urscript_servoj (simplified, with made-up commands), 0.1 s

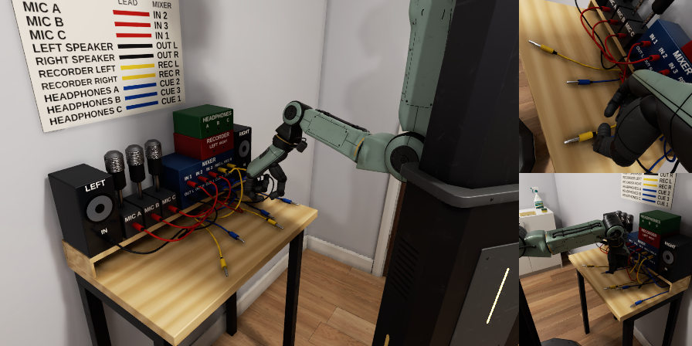R joints -22 -9 108 22 -83 -52, 366 204 82, -7 -16 -98, 24 95 -18, 4, tips 23 39 129, 24 74 130, 8 52 89, -14 48 80. Torso joints 789. Base. Camera -464 469 539, 88 -25 -39, -27 -96 2
servoj([-0.3895, -0.1598, 1.8795, 0.3899, -1.4565, -0.9136])
rq_move(245)
set_thumb([0.023, 0.039, 0.129])
set_index([0.024, 0.074, 0.130])
set_middle([0.008, 0.052, 0.089])
set_ring([-0.014, 0.048, 0.080])
set_torso([0.789])
set_base([0.000, 0.000, 0.0000])

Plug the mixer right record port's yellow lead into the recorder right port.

servoj([-0.3241, -0.1125, 1.7691, 0.4938, -1.4989, -1.2399])
set_index([0.024, 0.073, 0.130])
set_base([0.000, 0.000, -0.0001])
